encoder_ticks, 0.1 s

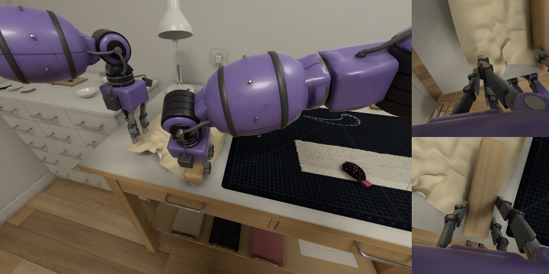R joints 131 33 -93 106 -104 75 101, 539 146 39, 38 3 -92, 8 -100 0, 59. L joints 122 96 -91 104 -77 83 30, 555 349 101, 0 1 -100, -7 -100 -1, 4. Torso joints 394. Camera 196 22 429, 75 21 -63, 26 -96 0
3534,2421,987,3257,861,2899,3198,59,3433,3138,1010,3235,1175,2997,2385,4,394

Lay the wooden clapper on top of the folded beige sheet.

3532,2420,984,3259,856,2896,3202,46,3414,3126,1008,3245,1166,2972,2403,7,393
